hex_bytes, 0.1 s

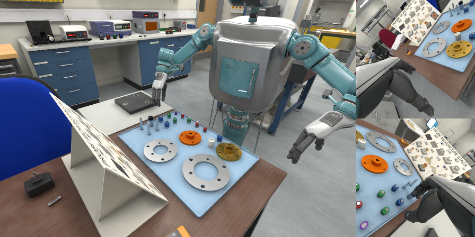R -76 405 798, 0 100 0, -37 1 -93, 46, tips 15 16 124, 24 77 125, 7 78 126. L 396 361 402, 1 100 0, 92 -1 39, 96, tips 15 12 123, 21 -106 124, 4 -106 125. Base. Camera 514, 2 53 85, 100 -3 0

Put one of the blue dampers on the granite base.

82483783F7FE8017C9830800800800800800800800800800800800800800800800000800800800800800800800800800800800800
